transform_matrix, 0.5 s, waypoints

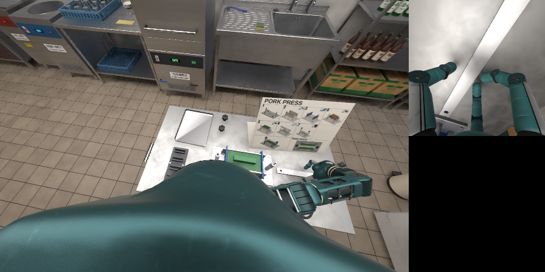R 335 -495 17, 0 0 -100, -100 -2 0, 40, tips 0 -52 151, 15 8 143, -13 8 147. Base. Camera 94 11 741, 47 8 -88, 17 -99 0
matrix: 0.015 -1.000 -0.002 0.335 -1.000 -0.015 -0.002 -0.495 0.002 0.002 -1.000 0.017; gripper: 0.040; thumb: 0.000 -0.052 0.151; index: 0.015 0.008 0.143; middle: -0.013 0.008 0.147
base: 0.000 0.000 0.000

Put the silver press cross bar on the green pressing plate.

matrix: 0.015 -1.000 -0.002 0.335 -1.000 -0.015 -0.001 -0.494 0.001 0.002 -1.000 0.015; gripper: 0.047; thumb: 0.000 -0.041 0.153; index: 0.023 0.014 0.152; middle: -0.024 0.014 0.152
